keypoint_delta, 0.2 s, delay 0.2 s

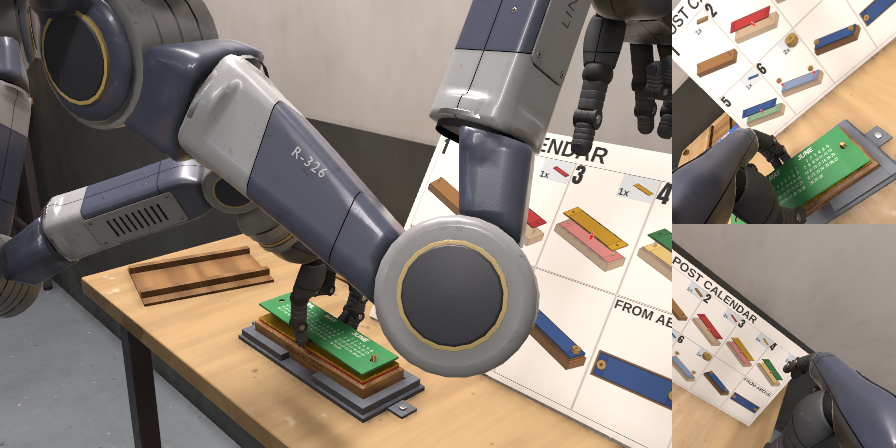R 238 119 566, 0 100 0, 77 0 63, 96, tips 15 -12 123, 24 105 124, 6 106 125, -10 40 66, -22 39 60. L -14 391 740, -4 100 0, -78 -3 -62, 53, tips 15 -10 125, 24 -78 126, 6 -78 125, -10 -40 62, -21 -39 56. Base. Camera 441, 0 33 94, 100 1 0

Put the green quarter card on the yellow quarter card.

R500500500500500500500500500t500500500i500500500m500500500r500500500l501500500 L497501500515500506490499489t500495500i500501499m500502500r500500500l500500501 B500500500
